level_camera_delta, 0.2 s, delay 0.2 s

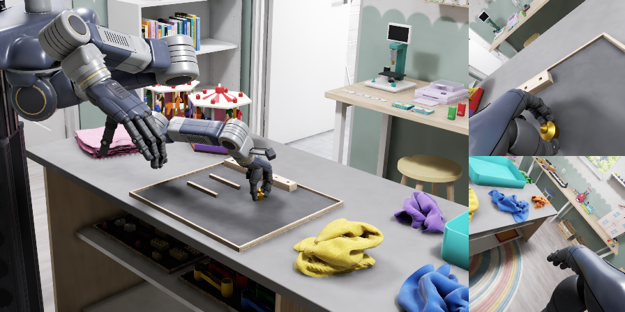R -175 431 1146, 1 100 0, 93 -1 -37, 96, tips 15 -12 123, 21 106 124, 4 106 125, -13 107 122, -28 104 102. L 89 794 1804, 0 100 0, -58 0 -81, 26, tips 15 -26 125, 24 -66 126, 7 -68 125, -10 -41 66, -22 -39 60. Base. Camera 816, 1 35 94, 100 -2 0

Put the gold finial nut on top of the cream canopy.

R500500500t500500500 L500501500500500500483t501491498i499507498m500504499r500500498l501500498 B500500500
